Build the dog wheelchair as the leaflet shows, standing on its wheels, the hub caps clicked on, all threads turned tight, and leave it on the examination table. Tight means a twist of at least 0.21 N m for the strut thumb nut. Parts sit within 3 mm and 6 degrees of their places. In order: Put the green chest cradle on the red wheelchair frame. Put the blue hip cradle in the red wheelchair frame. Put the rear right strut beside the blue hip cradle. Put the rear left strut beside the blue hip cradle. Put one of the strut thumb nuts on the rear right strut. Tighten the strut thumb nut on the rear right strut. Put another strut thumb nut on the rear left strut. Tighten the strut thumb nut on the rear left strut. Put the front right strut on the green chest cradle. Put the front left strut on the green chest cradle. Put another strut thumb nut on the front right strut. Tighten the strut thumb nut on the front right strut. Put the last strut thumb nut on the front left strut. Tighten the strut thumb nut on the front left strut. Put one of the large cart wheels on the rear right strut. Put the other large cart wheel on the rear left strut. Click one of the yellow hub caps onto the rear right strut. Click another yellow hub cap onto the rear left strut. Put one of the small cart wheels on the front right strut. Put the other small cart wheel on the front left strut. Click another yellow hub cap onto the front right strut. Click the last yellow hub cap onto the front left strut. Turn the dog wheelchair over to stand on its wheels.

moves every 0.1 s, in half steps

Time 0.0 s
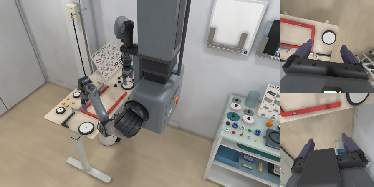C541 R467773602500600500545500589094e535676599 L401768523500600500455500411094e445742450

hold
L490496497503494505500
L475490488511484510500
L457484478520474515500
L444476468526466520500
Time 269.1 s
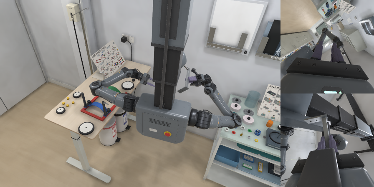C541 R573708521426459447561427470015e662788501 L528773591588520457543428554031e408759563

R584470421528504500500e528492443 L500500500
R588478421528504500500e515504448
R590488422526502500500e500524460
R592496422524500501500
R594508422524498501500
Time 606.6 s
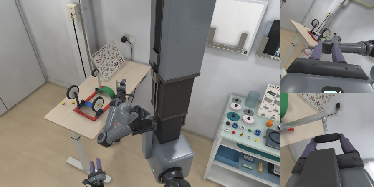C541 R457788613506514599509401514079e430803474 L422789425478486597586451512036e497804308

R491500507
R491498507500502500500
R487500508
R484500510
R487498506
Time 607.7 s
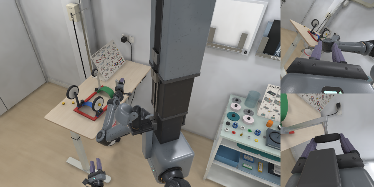C541 R453788615508515599510401514079e429801476 L422789425478486597586451512036e497804308

hold
hold
hold
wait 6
R502502498
R511502491
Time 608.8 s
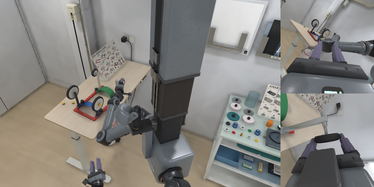C541 R454788615507515599510401514079e429801476 L422789425478486597586451512036e497804308

R520502485
R516500490
hold
R500496502
hold
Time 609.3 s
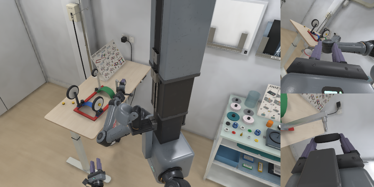C541 R456788613507515599509401514079e430802475 L422789425478486597586451512036e497804308

hold
hold
R495500503500498500500
R493500509
R493500509
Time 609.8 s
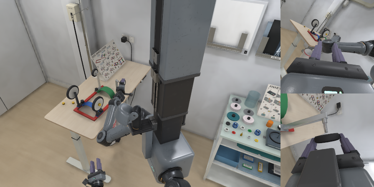C541 R455788615507515599509401515079e430802476 L422789425478486597586451512036e497804308

R491500507
R487500506
R485500508
R487500508e495494503
R495502505500498500500e496496501
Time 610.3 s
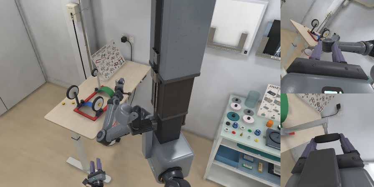C541 R452788616506515599509401514079e429801477 L422789425478486597586451512036e497804308

R500502500
hold
hold
hold
hold
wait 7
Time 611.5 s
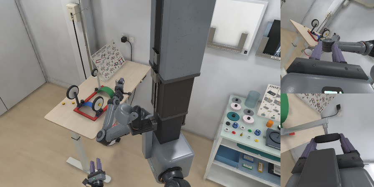C541 R452788616506515599509401514079e429801477 L422789425478486597586451512036e497804308

hold
hold
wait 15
R494502503
R487502508
R482502512
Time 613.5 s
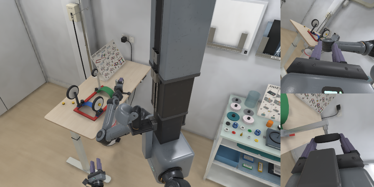C541 R450788618506514599509401514079e429801478 L422789425478486597586451512036e497804308

R482502512
hold
hold
hold
hold
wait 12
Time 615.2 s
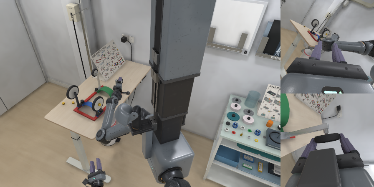C541 R449788619506515599509401514079e428800479 L422789425478486597586451512036e497804308

R494502503500500500514
R491502507
R493502505
hold
hold
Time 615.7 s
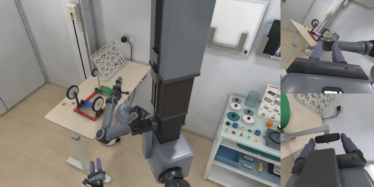C541 R448788619506515599509401514093e428800479 L422789425478486597586451512036e497804308

hold
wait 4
R498500500
hold
hold
hold
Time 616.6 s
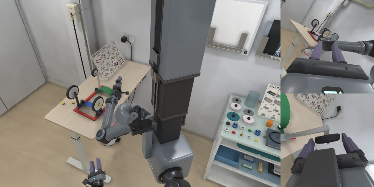C541 R447788619506515599509401514093e428800479 L422789425478486597586451512036e497804308

R518494474501504504500
R537484451504506513500
R544472444510514528500e495488449
R544458448518522541500e487476450
R535452450521522549500
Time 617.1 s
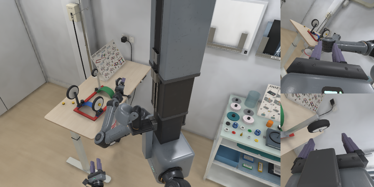C541 R456782608514508599530405504093e427798469 L422789425478486597586451512036e497804308

R531452452521520551497
R525454453523518552500
R518456456523516552500
R510458459523514552500
R504458460523510554491
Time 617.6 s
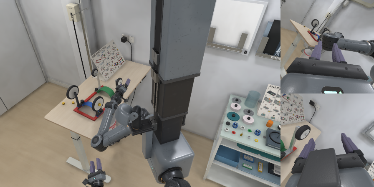C541 R462769595529497596570433477090e424790457 L422789425478486597586451512036e497804308

R497460463523508554500e491458462
R493462467523508552496
R486464468525508554500
R482466469525506554496
R475466474523502554500
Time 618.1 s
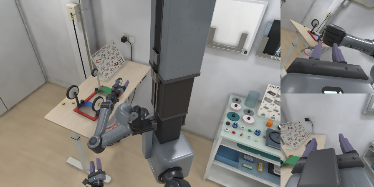C541 R459759586538492592591483461075e423780447 L422789425478486597586451512036e497804308

R471466478523502554496
R465466479523502554500
R460468480523500554496e497456477
R456468482523500554500e497454481
R452470485523500554496e498460486
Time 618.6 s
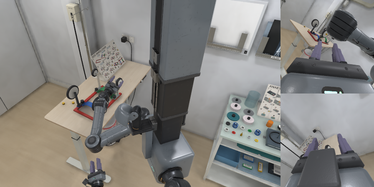C541 R449750580543493590584539463067e422768441 L422789425478486597586451512036e497804308

R449470489523498554500e498460488
R445472490523498554495e497460490
R441474492523498554500e497458495
R440474496523498554496
R438478497521498555500
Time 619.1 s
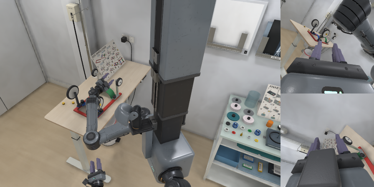C541 R433742578545495589552583479054e421756439 L422789425478486597586451512036e497803308

R435480501521498555496
R435482503521498553500
R435488505521498553495
R436494509521500555500
R438500511520500557496
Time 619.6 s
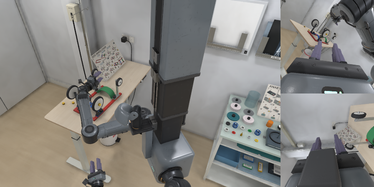C541 R415738579545500589502600498045e418746444 L422789425478486597586451512036e497803308

R439508516518500557500
R443516518517500555500
R447526521517502555500
R449538521514504557500
R455548522512506556500
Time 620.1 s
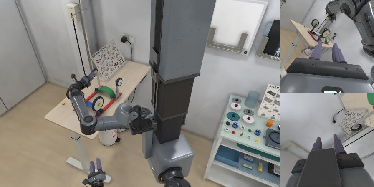C541 R399744584544509589451586515041e416738454 L422789425478486597586451512036e497803308

R460556523511506554500
R469554520508506546500
R478548513503506535500
R484542510502504529500
R487536508503504523500
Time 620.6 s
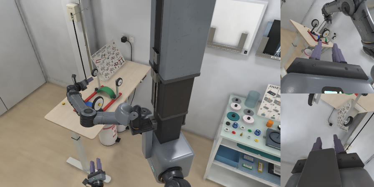C541 R392758589544521587423558525041e414734464 L422789425478486597586451512036e497803308

R493522505500502512500
R498506502499500504500
R500500500
hold
B500499501
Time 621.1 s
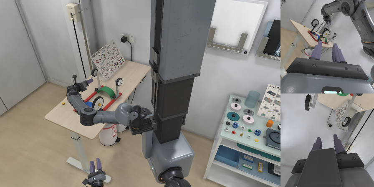C541 R391760589543523587420553526041e414734466 L422789425478486597586451512036e497803308

B498494504
B495485511
B492474520
B489463528
B486454534
